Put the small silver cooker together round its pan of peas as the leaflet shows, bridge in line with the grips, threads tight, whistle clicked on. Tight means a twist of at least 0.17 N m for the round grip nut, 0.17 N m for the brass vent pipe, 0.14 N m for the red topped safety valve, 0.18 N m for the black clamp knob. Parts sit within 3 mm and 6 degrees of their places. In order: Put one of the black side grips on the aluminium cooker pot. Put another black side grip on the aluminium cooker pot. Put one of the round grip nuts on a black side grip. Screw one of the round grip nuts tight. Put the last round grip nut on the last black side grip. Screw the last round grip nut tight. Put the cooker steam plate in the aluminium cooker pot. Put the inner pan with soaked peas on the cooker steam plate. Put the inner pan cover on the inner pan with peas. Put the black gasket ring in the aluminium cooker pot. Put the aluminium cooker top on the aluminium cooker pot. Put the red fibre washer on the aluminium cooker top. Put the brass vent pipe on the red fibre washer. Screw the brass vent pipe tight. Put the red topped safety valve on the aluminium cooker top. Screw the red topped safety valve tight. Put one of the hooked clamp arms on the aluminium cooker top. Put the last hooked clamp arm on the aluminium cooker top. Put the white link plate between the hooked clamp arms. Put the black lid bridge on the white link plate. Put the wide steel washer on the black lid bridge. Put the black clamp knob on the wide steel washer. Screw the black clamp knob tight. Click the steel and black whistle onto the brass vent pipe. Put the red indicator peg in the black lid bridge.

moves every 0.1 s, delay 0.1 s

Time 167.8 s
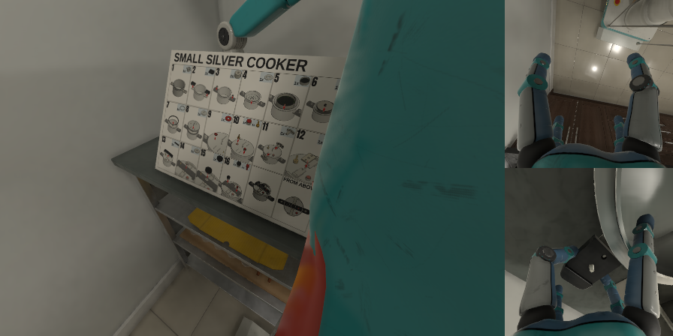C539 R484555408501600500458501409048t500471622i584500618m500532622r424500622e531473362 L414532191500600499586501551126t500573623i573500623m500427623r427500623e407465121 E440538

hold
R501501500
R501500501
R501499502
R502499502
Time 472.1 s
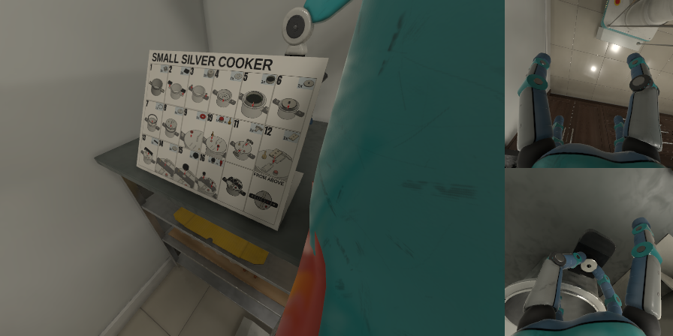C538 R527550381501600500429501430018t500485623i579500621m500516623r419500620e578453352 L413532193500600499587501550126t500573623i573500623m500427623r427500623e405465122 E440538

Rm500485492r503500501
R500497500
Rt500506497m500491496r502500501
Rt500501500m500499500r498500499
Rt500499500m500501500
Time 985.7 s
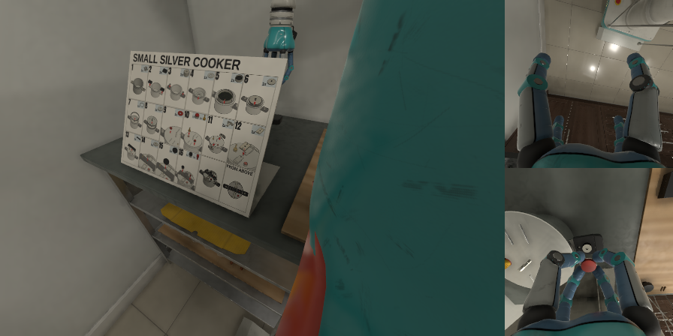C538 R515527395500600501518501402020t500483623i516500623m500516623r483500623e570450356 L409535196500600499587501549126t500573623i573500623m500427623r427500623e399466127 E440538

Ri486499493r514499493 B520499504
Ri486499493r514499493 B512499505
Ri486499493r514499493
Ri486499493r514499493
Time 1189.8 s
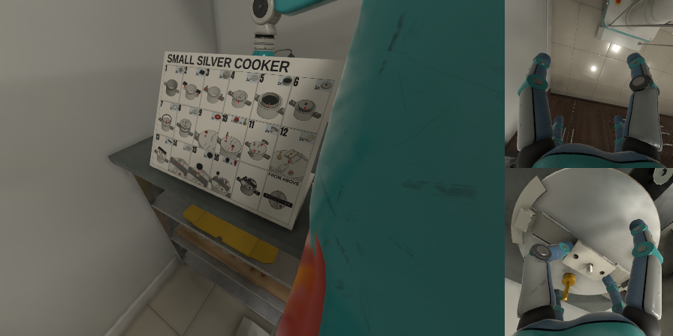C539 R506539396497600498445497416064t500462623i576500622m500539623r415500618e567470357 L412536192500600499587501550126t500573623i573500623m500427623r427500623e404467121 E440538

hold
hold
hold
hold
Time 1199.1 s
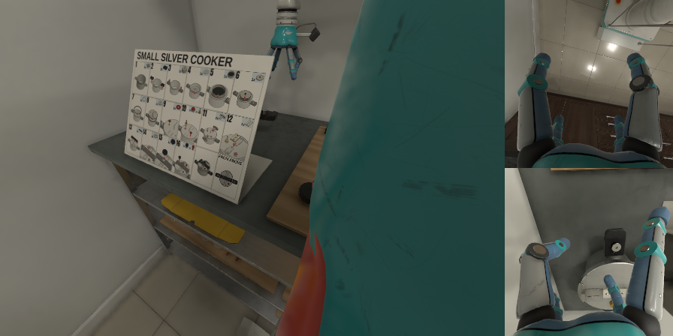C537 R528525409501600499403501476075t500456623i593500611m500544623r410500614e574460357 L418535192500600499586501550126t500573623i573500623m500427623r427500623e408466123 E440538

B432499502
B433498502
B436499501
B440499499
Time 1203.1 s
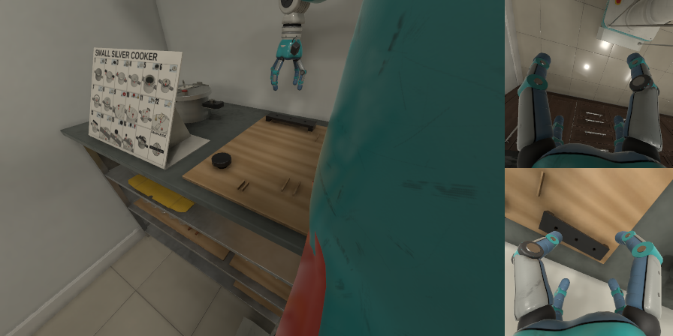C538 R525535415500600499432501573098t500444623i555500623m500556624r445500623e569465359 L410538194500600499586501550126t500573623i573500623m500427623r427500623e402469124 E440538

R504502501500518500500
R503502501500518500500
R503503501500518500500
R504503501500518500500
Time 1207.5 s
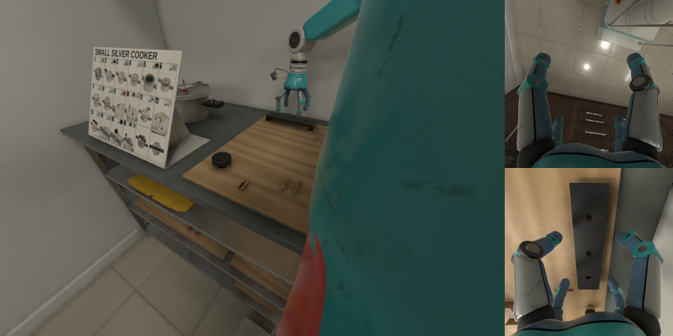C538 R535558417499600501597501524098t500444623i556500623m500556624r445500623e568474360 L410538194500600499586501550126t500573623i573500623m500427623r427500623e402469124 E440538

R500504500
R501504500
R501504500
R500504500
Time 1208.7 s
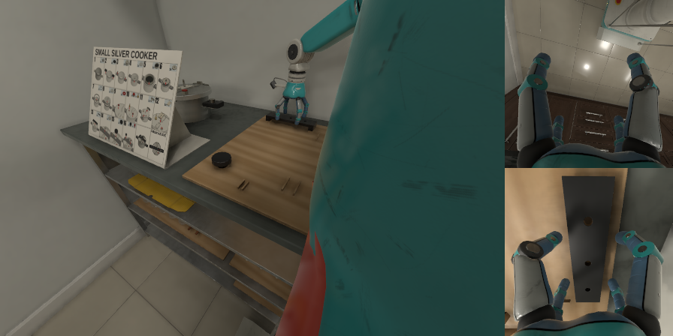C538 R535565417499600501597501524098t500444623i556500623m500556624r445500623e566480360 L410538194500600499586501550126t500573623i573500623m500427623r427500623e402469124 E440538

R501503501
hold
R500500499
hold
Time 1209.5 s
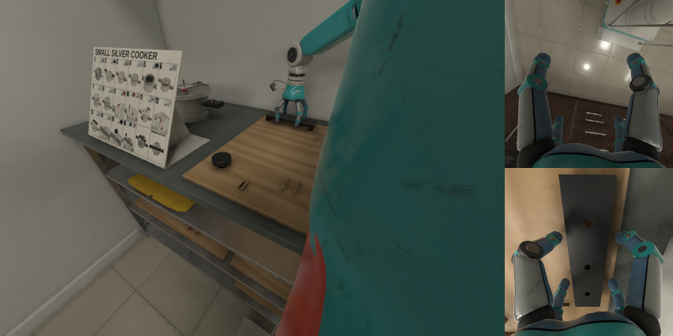C538 R535567418499600501597501524098t500444623i556500623m500556624r445500623e566481360 L410538194500600499586501550126t500573623i573500623m500427623r427500623e402469124 E440538

R500498498
R501498498m500496500r505500500
R501499498t500501500i496500500m500497500r504500500
Rt500505500i491500500m500491500r509500500
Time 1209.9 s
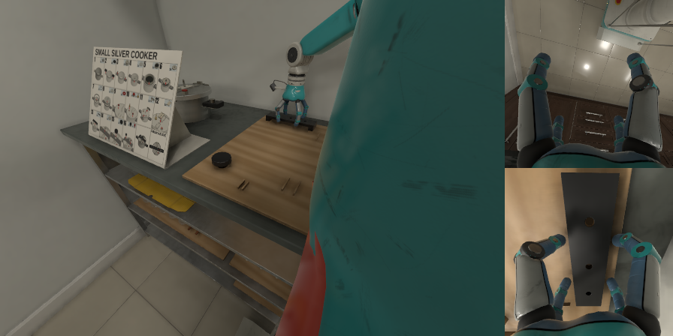C538 R535567417499600501597501524089t500450623i550500623m500552623r449500623e566481360 L410538194500600499586501550126t500573623i573500623m500427623r427500623e402469124 E440538

Rt500497500i499500500m500498500r502500500
Rt500502500i495500500m500493500r506500500
Rt500499500i504500500m500503500r496500500
hold
hold
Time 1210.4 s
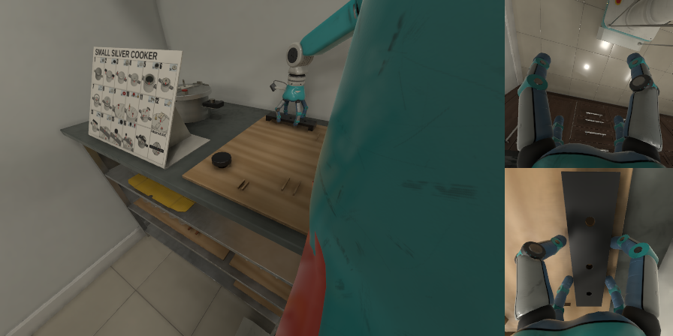C538 R535567417499600501597501524084t500451623i548500623m500548623r452500623e566481360 L410538194500600499586501550126t500573623i573500623m500427623r427500623e402469124 E440538

Rt500504500i495500500m500495500r505500500
Rt500506500i495500500m500495500r505500500
Ri495500500m500495500r505500500
Rt500505500i495500500m500495500r505500500
Rt500505500i495500500m500495500r505500500
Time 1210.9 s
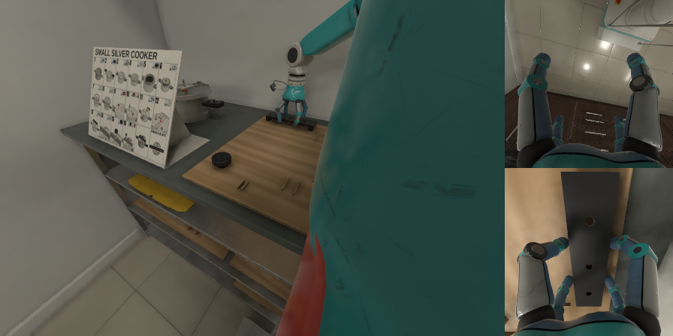C538 R535567417499600501597501524076t500456623i545500623m500544623r456500623e566481360 L410538194500600499586501550126t500573623i573500623m500427623r427500623e402469124 E440538

Rt500505500i499500500m500495500r505500500
Rt500503500i495500500m500495500r505500500
Rt500509499i485500498m500486498r514500498
Rt500515497i475500495m500476495r523500495
Rt500517496i474500494m500475494r525500494
Ri476500494
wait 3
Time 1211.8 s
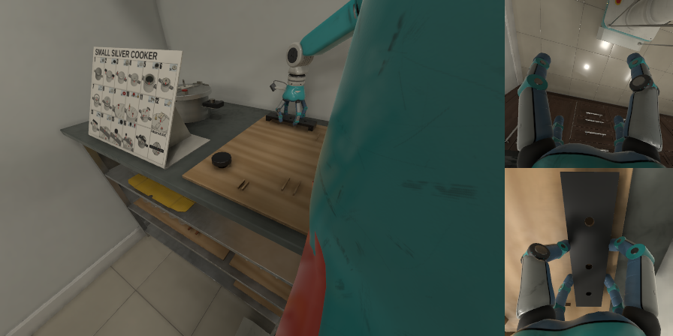C538 R535567417499600501597501524068t500460623i541500623m500541623r459500623e566481360 L410538194500600499586501550126t500573623i573500623m500427623r427500623e402469124 E440538

hold
hold
hold
hold
hold
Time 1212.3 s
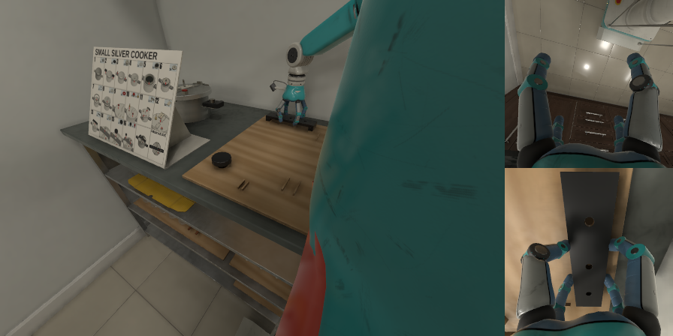C538 R535567417499600501597501524068t500460623i541500623m500541623r459500623e566481360 L410538194500600499586501550126t500573623i573500623m500427623r427500623e402469124 E440538

hold
hold
hold
R501497500
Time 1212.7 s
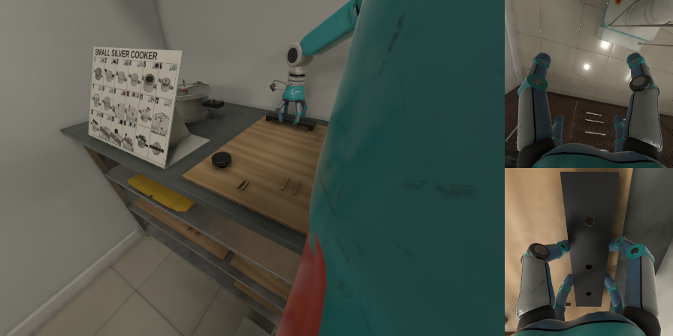C538 R535567417499600501597501524068t500460623i541500623m500541623r459500623e566481360 L410538194500600499586501550126t500573623i573500623m500427623r427500623e402469124 E440538

R501495500
R500493499
R500492499
R501492499
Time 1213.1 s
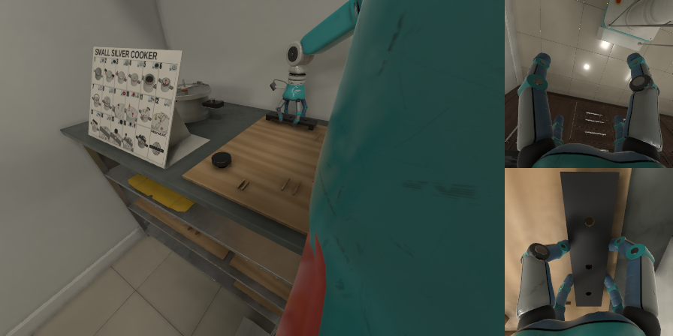C538 R535566417499600501597501524068t500460623i541500623m500541623r459500623e566480360 L410538194500600499586501550126t500573623i573500623m500427623r427500623e402469124 E440538

R501492499
R501492500
R500492500
R500492500
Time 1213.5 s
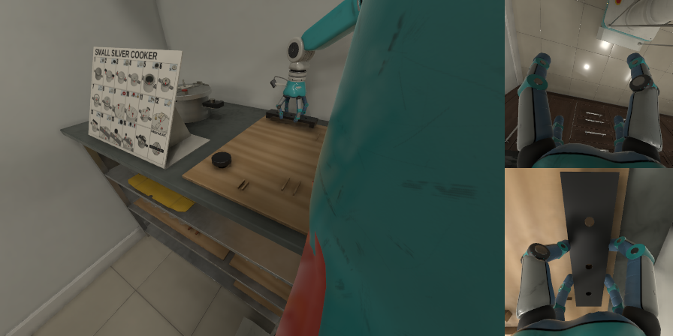C538 R535563416499600501597501524068t500460623i541500623m500541623r459500623e567477360 L410538194500600499586501550126t500573623i573500623m500427623r427500623e402469124 E440538

R500494500
hold
hold
R500496499
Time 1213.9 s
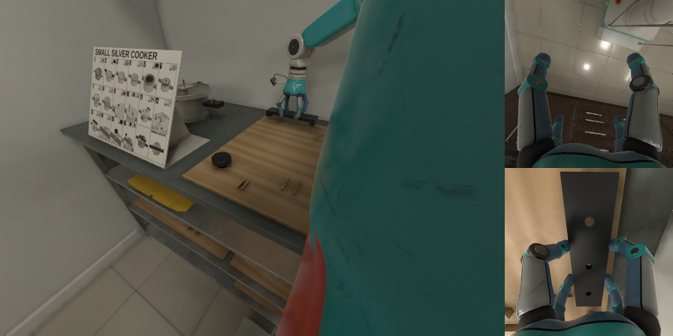C538 R535562417499600501597501524068t500460623i541500623m500541623r459500623e567477360 L410538194500600499586501550126t500573623i573500623m500427623r427500623e402469124 E440538

R499493498
R499490498
R498489498
R497487498
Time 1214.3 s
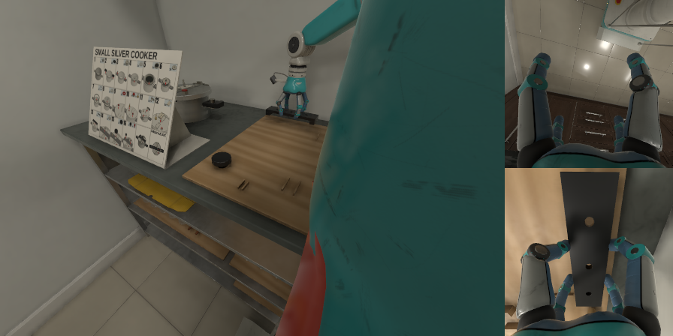C538 R535560416499600501597501524068t500460623i541500623m500541623r459500623e568475360 L410538194500600499586501550126t500573623i573500623m500427623r427500623e402469124 E440538

R496484497
R495482495500499500500
R495481495
R494481494
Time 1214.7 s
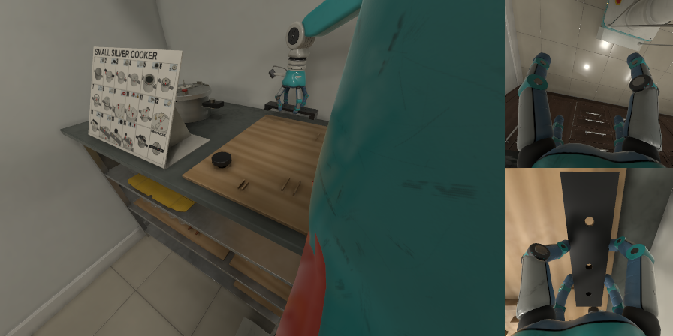C538 R533554415499600501597501524068t500460623i541500623m500541623r459500623e569471359 L410538194500600499586501550126t500573623i573500623m500427623r427500623e402469124 E440538

R493481494499499500500
R491482493
R490482492500499500500
R490483491
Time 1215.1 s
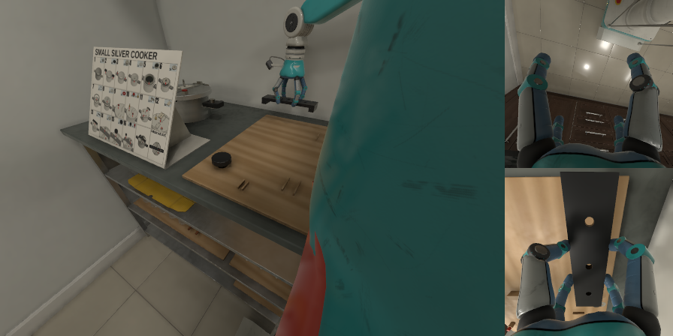C538 R530547412499600500597501525068t500460623i541500623m500541623r459500623e570467359 L410538194500600499586501550126t500573623i573500623m500427623r427500623e402469124 E440538

R491483491500499500500
R490483491500498500500
R489483492
R489484492500499500500
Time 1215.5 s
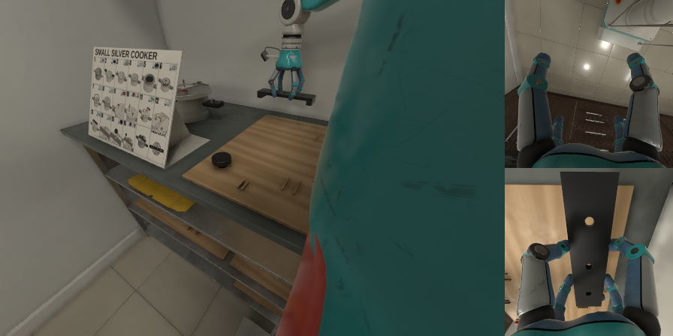C538 R525540408499600501596501527068t500460623i541500623m500541623r459500623e570462358 L410538194500600499586501550126t500573623i573500623m500427623r427500623e402469124 E440538

R490485492500499500500
R489485492500499500500
R489484492500499500500
R489485491500499500500
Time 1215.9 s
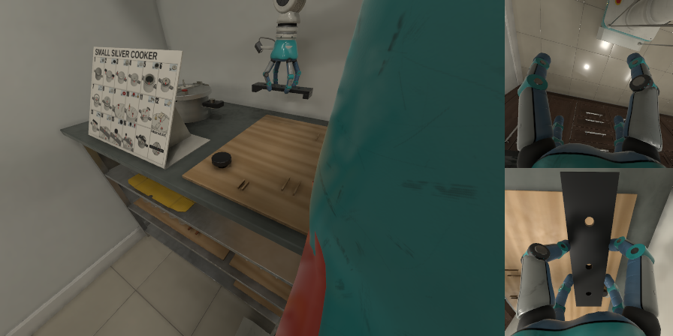C538 R520535405499600501596501529068t500460623i541500623m500541623r459500623e570460357 L410538194500600499586501550126t500573623i573500623m500427623r427500623e402469124 E440538

R489486490500498500500
R489488489
R488489489500499500500
R489491490500499500500
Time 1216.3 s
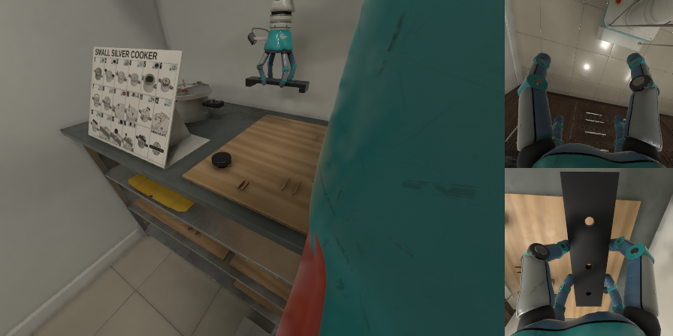C538 R515529401499600501595501531068t500460623i541500623m500541623r459500623e570458357 L410538194500600499586501550126t500573623i573500623m500427623r427500623e402469124 E440538

R490493491500499500500
R492494492
R494494493499499500500
R495495494
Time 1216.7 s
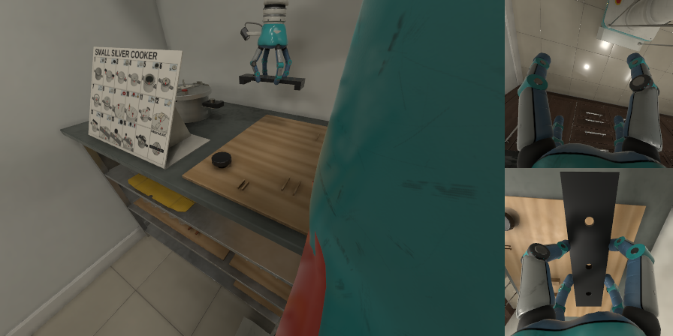C538 R510527397499600501595500532068t500460623i541500623m500541623r459500623e569459358 L410538194500600499586501550126t500573623i573500623m500427623r427500623e402469124 E440538

R495496495500499500500
R497497497
hold
hold
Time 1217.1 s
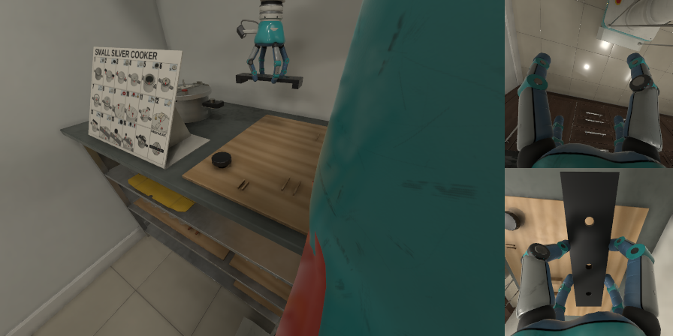C538 R508526395500600500594500533068t500460623i541500623m500541623r459500623e569459358 L410538194500600499586501550126t500573623i573500623m500427623r427500623e402469124 E440538

B501500500
B505500500
B514500500
B524500499
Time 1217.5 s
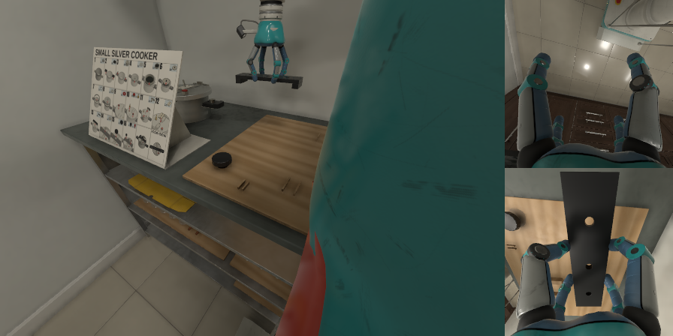C538 R508526395499600500594500533068t500460623i541500623m500541623r459500623e568459358 L410538195499600499586501550126t500573623i573500623m500427623r427500623e402469125 E440538

R498500501500500500500 B533500499
B542500499
R500498500 B550500498
B556500497
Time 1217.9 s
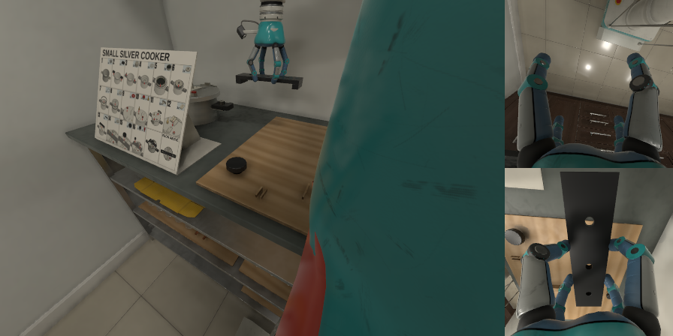C538 R510523393499600501594501533068t500460623i541500623m500541623r459500623e570456356 L412535192499600499586501551126t500573623i573500623m500427623r427500623e404466122 E440538

B562500497
B566500497
B568499497
B568499498
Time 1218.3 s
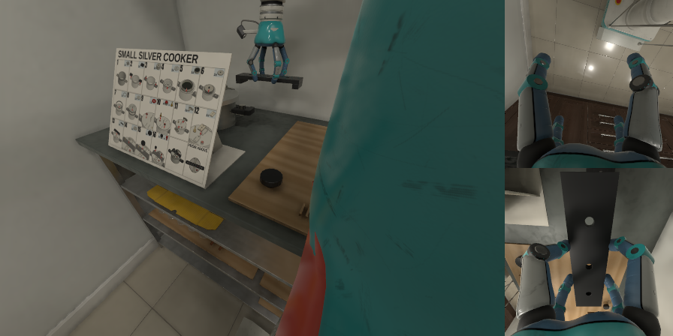C538 R514522395499600501594501533068t500460623i541500623m500541623r459500623e575455357 L417534194500600499586501551126t500573623i573500623m500427623r427500623e409465123 E440538

B567499500
B564499501
B560499501
B554499502
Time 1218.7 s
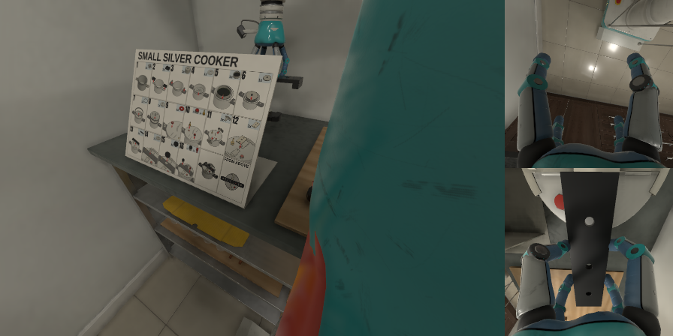C538 R507528397499600500594500533068t500460623i541500623m500541623r459500623e564461361 L408540197500600499587501550126t500573623i573500623m500427623r427500623e397471128 E440538

B547500502
B539500502
B529500502
B519500502
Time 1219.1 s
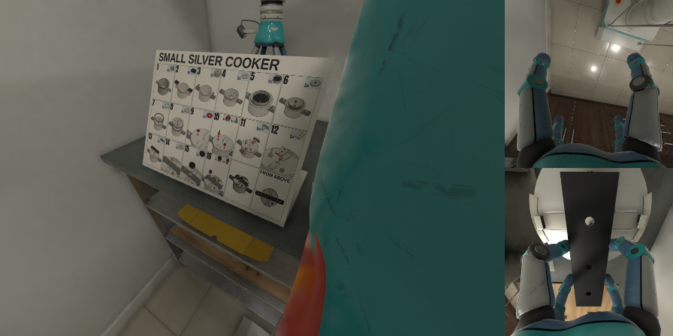C538 R511524394499600500594500533068t500460623i541500623m500541623r459500623e571457357 L413536193500600499586501551126t500573623i573500623m500427623r427500623e406467123 E440538

B510500502
hold
hold
hold
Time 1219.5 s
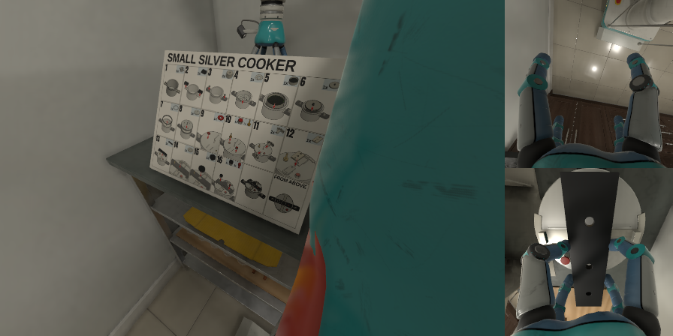C538 R510526391499600500594500533068t500460623i541500623m500541623r459500623e571459354 L412537191500600499586501550126t500573623i573500623m500427623r427500623e404468120 E440538

hold
hold
hold
R501498499
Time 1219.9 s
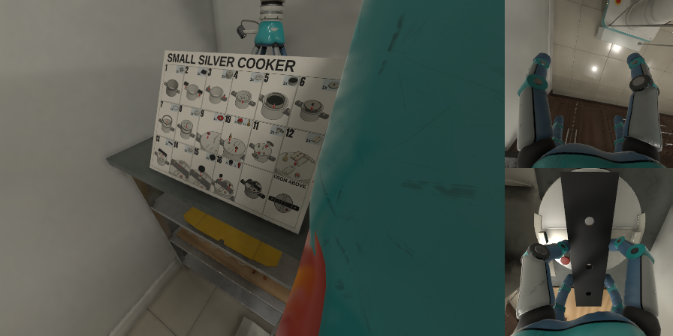C538 R510526392499600501594500533068t500460623i541500623m500541623r459500623e570459354 L412538191500600499586501550126t500573623i573500623m500427623r427500623e404469120 E440538

hold
L500499500
hold
hold
